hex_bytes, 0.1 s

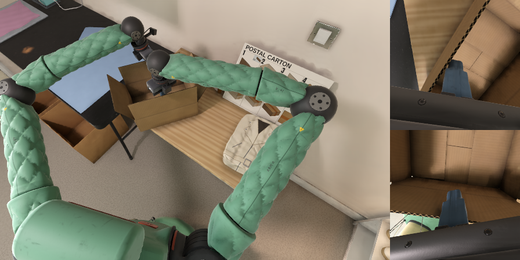R -155 700 570, -11 98 14, 77 -1 63, 0. L -227 700 752, 13 99 10, 63 0 -78, 0. Camera 1703, -2 87 49, 100 2 0

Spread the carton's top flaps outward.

72D7A88008008007FFFFF84D73282F8008007FFFFF
